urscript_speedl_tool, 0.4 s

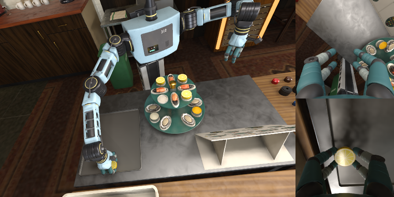R -314 787 216, 0 100 0, -2 0 100, 35, tips 19 -25 131, 19 26 131, -19 26 131, -19 -25 131. L 375 521 661, 0 100 0, -65 0 -76, 41, tips 18 29 131, 19 -28 132, -19 -28 131, -19 29 131. Base. Camera 824, -12 77 63, 99 15 0

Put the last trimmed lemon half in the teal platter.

speedl(in_tool([-0.040, 0.038, -0.132, 0.00, 0.00, 0.00]), a=5) # right
rq_move(210) # right
set_thumb([0.000, 0.000, 0.000]) # right
set_index([0.000, 0.000, 0.000]) # right
set_middle([0.000, 0.000, 0.000]) # right
set_ring([0.000, 0.000, 0.000]) # right
speedl(in_tool([0.000, 0.000, 0.000, 0.00, 0.00, 0.00]), a=5) # left
rq_move(162) # left
set_thumb([0.000, 0.000, 0.000]) # left
set_index([0.000, 0.000, 0.000]) # left
set_middle([0.000, 0.000, 0.000]) # left
set_ring([0.000, 0.000, 0.000]) # left
set_base([0.000, 0.000, 0.000])
